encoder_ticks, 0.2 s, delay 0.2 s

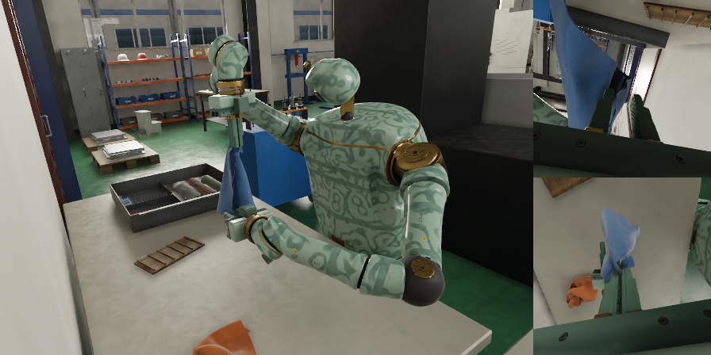R joints 138 12 -83 77 -115 143 96, 467 -36 372, -1 0 -100, -98 -17 1, 2. L joints 71 37 -63 106 138 -40 -49, 502 -30 180, 0 -99 -10, 100 0 0, 24. Torso joints 211. Base. Camera 849 753 570, -48 -82 -32, -85 52 -7
3623,2189,1107,2919,740,3676,3139,2,2860,2473,1327,3254,3618,1593,1487,24,211,0,0,2048

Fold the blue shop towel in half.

3623,2189,1107,2919,740,3676,3140,0,2872,2446,1311,3246,3587,1616,1503,24,211,0,0,2048
